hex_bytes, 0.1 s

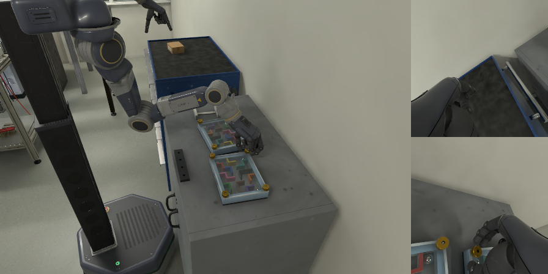R 146 592 718, 0 100 0, 93 0 -36, 30, tips 15 24 124, 23 69 125, 7 69 125, -10 40 66, -22 39 59. L -221 341 1309, 0 100 0, -94 0 -33, 71, tips 15 12 123, 15 -104 124, 6 -44 74, -10 -41 66, -21 -39 60. Base. Camera 643, 0 60 80, 100 0 0

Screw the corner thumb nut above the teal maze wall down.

802805805801800611AEE800800800800800800800800800800800800800800800800800800800800800426800800800800800800800800800800800800800800800800800800
